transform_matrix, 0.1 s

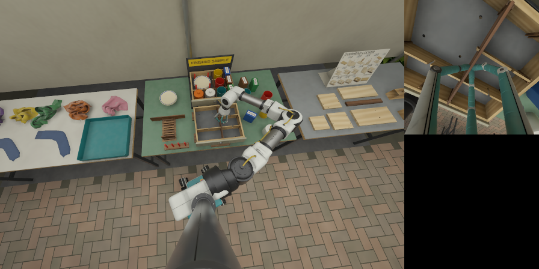R 430 -393 78, -2 6 -100, -33 -94 -5, 1, tips 0 -11 198, 5 2 197, -4 2 198. Base. Camera 44 -37 1081, 32 -15 -93, -44 -90 -1
matrix: 0.943 -0.332 -0.016 0.430 -0.331 -0.942 0.058 -0.393 -0.035 -0.050 -0.998 0.078; gripper: 0.001; thumb: 0.000 -0.011 0.198; index: 0.005 0.002 0.197; middle: -0.004 0.002 0.198
base: 0.000 0.000 0.000

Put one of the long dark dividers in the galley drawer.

matrix: 0.943 -0.332 -0.018 0.432 -0.331 -0.942 0.059 -0.393 -0.036 -0.050 -0.998 0.067; gripper: 0.016; thumb: 0.000 0.010 0.190; index: -0.003 -0.014 0.191; middle: 0.006 -0.015 0.190
